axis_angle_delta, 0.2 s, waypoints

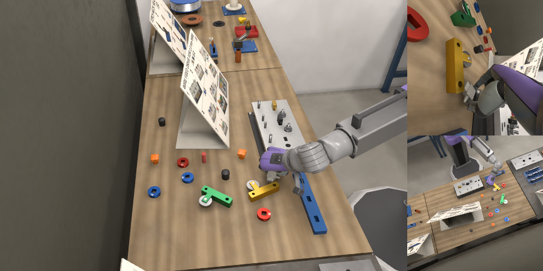R 736 23 18, -27 -39 -88, 83 -56 0, 8, tips 15 27 122, 16 66 122, 6 33 78, -8 30 71, -17 31 63. Base. Camera 1060 698 834, -12 -74 -67, -98 20 -5

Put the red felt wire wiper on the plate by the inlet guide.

position: 0.0 -0.1 0.2; gripper: 0.0; thumb: 0.1 0.4 -0.1; index: 0.0 -0.4 -0.1; middle: 0.0 0.0 0.0; ring: 0.0 0.0 -0.1; little: 0.1 0.0 0.1
base: 0.0 0.0 0.0
